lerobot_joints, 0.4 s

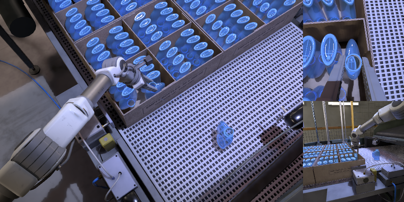R joints -8 74 33 49 -66 47 -116, 758 217 758, 49 -9 -86, -18 -98 0, 29. Torso joints 204. Camera 511 -175 1622, 22 36 -91, 82 -57 -2
{"j1.pos": -8.3, "j2.pos": 74.2, "j3.pos": 33.2, "j4.pos": 49.3, "j5.pos": -65.9, "j6.pos": 46.8, "j7.pos": -116.2, "grip.pos": 36, "t1.pos": 204.1}

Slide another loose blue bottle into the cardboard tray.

{"j1.pos": -8.6, "j2.pos": 75.4, "j3.pos": 32.5, "j4.pos": 49.1, "j5.pos": -66.3, "j6.pos": 45.7, "j7.pos": -115.4, "grip.pos": 24, "t1.pos": 204.2}
